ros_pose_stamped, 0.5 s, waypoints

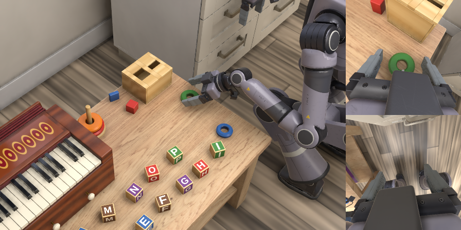R 402 30 147, 0 0 -100, 0 -100 0, 94. L 374 414 41, 71 36 -61, 46 -89 2, 94. Camera -296 1362 1334, 39 -50 -78, -75 -66 5
right_pose: {position: {x: 0.4019, y: 0.0300, z: 0.1468}, orientation: {x: 1.000, y: 0.000, z: 0.001, w: 0.000}}
right_gripper: {position: 0.0940}
left_pose: {position: {x: 0.3739, y: 0.4138, z: 0.0405}, orientation: {x: -0.870, y: -0.218, z: -0.431, w: 0.099}}
left_gripper: {position: 0.0940}

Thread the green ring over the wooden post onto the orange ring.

right_pose: {position: {x: 0.4019, y: 0.0300, z: 0.1465}, orientation: {x: 1.000, y: 0.000, z: 0.000, w: 0.000}}
left_pose: {position: {x: 0.3735, y: 0.4125, z: 0.0191}, orientation: {x: -0.870, y: -0.218, z: -0.431, w: 0.099}}
left_gripper: {position: 0.0860}
